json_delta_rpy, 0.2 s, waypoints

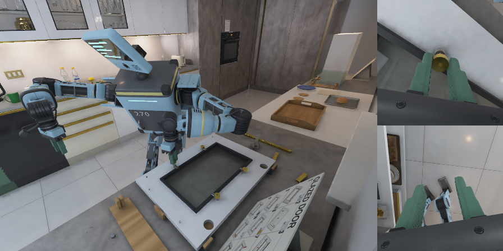R 473 -301 163, 0 0 -100, -26 -97 0, 40. L 374 219 84, 0 0 -100, -98 21 0, 22. Base. Camera 978 446 610, -86 -21 -47, -21 98 -5

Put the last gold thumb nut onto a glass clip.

{"right": {"position": {"x": 0.0, "y": -0.1, "z": 0.0}}, "left": {"position": {"x": -0.2, "y": 1.0, "z": -5.6}, "rotation": {"roll": -0.1, "pitch": 0.0, "yaw": -0.1}, "grip": 0.15}, "base": {"forward": -0.1, "left": 0.1, "turn_left": 0.0}}
